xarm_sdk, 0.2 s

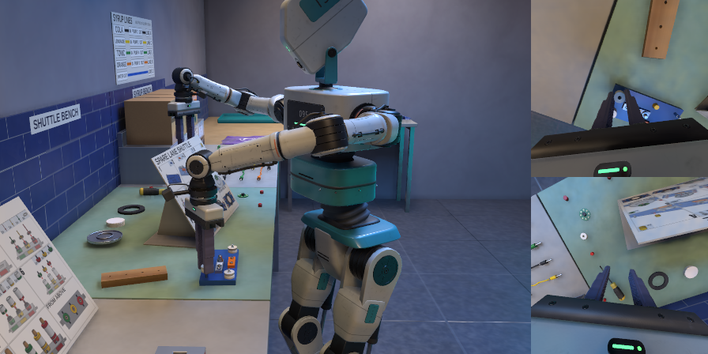R 339 -513 213, 0 1 -100, 87 49 0, 44. L 550 184 45, 0 0 -100, 3 -100 0, 24. Base. Camera 980 1285 565, -46 -85 -24, -88 48 -1
right.set_servo_cartesian([339.1, -513.2, 213.3, 179.8, -0.6, 119.0])
right.set_gripper_position(295)
left.set_servo_cartesian([550.3, 184.3, 44.9, -180.0, 0.1, 2.0])
left.set_gripper_position(161)
base.move(0.0, 0.0, 0.0)

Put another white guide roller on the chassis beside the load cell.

right.set_servo_cartesian([334.8, -536.0, 169.4, 179.9, -0.3, 118.0])
left.set_servo_cartesian([550.2, 184.4, 36.3, -180.0, 0.0, 2.0])
left.set_gripper_position(2)
